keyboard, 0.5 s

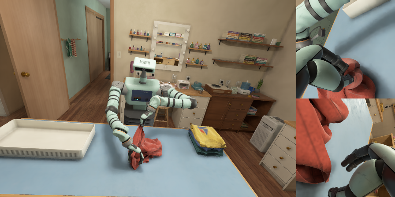R -3 661 558, -1 94 -33, 100 0 -3, 44, tips 12 11 104, 18 68 106, 3 68 105. L 29 583 824, -2 100 -2, 66 3 75, 0, tips 12 -39 102, 17 -48 105, 4 -45 104. Base. Camera 1514, 5 41 91, 99 -11 0

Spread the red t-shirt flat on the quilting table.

R> f3 q1 x1
